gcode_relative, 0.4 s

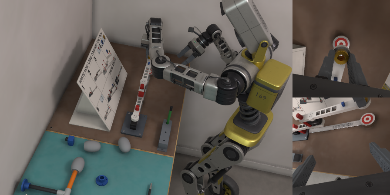R 383 -46 1009, 41 60 -69, 60 -74 -29, 108. L 539 -6 973, 5 -9 -99, -91 -41 0, 26. Base. Camera -270 1448 2219, 35 -64 -68, -82 -56 10

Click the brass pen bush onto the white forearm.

T2 G91 G1 X-0.6 Y-0.6 Z0.0 A0.0 B-0.1 C0.2 S40.9
